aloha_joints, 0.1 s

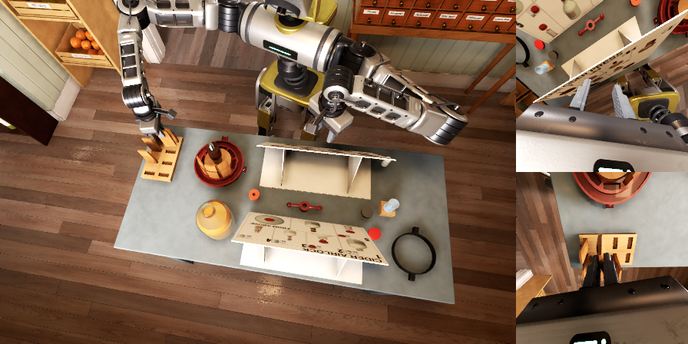R joints 111 55 -117 98 -79 79 96, 460 -290 1030, 0 0 -100, 84 55 0, 8. L joints 108 65 -71 131 120 -111 51, 280 235 1182, 0 1 -100, -38 -93 -1, 40. Torso joints 477. Base. Camera 716 323 1922, -30 -24 -92, -50 86 -7
[1.880, 1.130, -1.238, 2.285, 2.097, -1.931, 0.885, 0.36, 1.943, 0.952, -2.047, 1.710, -1.385, 1.376, 1.682, 0.07, 0.477, 0.000, 0.000, 0.000]

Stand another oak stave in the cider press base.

[1.880, 1.129, -1.238, 2.286, 2.097, -1.931, 0.886, 0.36, 1.929, 0.922, -2.028, 1.741, -1.388, 1.372, 1.580, 0.00, 0.477, 0.000, 0.000, 0.000]
